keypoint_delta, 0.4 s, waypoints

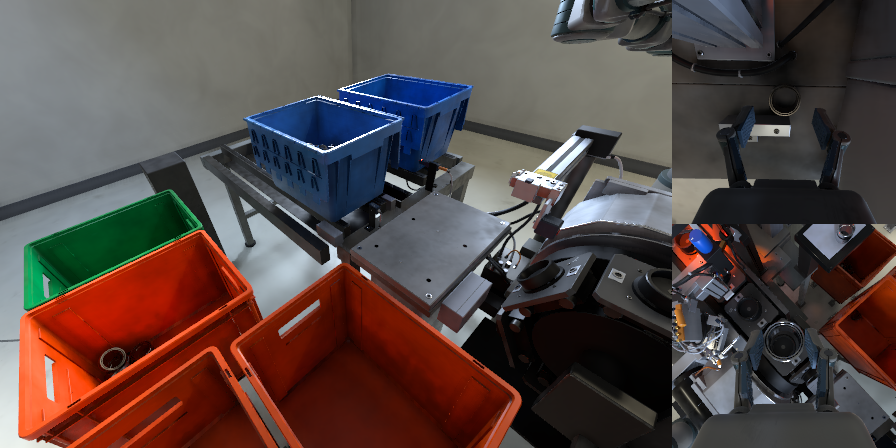R 431 152 223, 6 81 -58, -100 6 -2, 54. L 941 507 190, -15 98 -14, -65 0 76, 74. Base. Camera 1212, -4 63 77, 100 6 0

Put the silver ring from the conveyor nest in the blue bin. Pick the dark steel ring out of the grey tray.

R500500500493500501512499499 L496550497500499499501500500 B500500500
